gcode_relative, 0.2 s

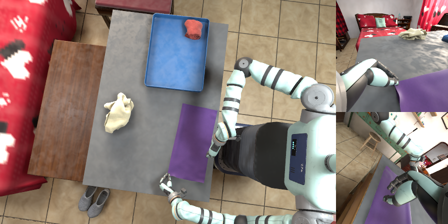R 384 23 877, 1 4 -100, 34 94 4, 16, tips 13 25 105, 18 54 105, 3 54 106. L 586 181 821, -9 -67 -74, -99 0 12, 0, tips 13 -36 105, 17 -43 106, 3 -41 107. Base. Camera 607 -7 2034, 2 -12 -99, -99 -13 0

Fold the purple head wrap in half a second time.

T1 G91 G1 X0.0 Y0.0 Z0.0 A0.0 B0.0 C0.0 S16.6
T2 G91 G1 X1.0 Y-0.1 Z-0.2 A-0.1 B0.6 C0.0 S0.0
